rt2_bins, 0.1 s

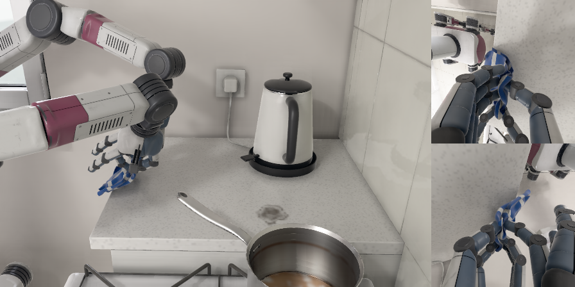R 634 20 979, -33 43 -84, -95 -18 28, 2, tips 0 -12 145, 23 85 142, 0 8 146, -23 85 141. L 633 94 979, -33 0 -94, 94 8 -33, 1, tips 0 8 143, 23 -6 145, 0 -11 147, -23 -6 145. Camera 843 -807 1416, -2 91 -41, 100 2 0

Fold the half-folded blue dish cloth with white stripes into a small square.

0 128 128 128 128 128 129 255 128 128 128 128 128 128 128 128 128 128 128 128 128 128 128 128 127 128 254 128 128 128 128 128 128 128 128 128 128 128 128
